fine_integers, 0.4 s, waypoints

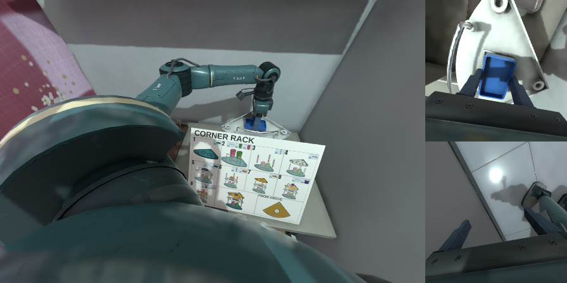R 32 -377 443, 1 -3 -100, -53 85 -3, 110. L 535 339 988, 0 0 -100, 73 68 0, 56. Base. Head 52 46. Camera 79 63 1384, 43 55 -72, 78 -62 0
3223,-37668,44317,-8595,30166,-482,11000,53464,33931,98766,12544,28795,-3,5628,0,0,0,9014,8008

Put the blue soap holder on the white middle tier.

3220,-37672,44317,-8595,30167,-483,11000,53343,33678,98555,12542,28804,-12,5330,7,2,-1,9011,8008
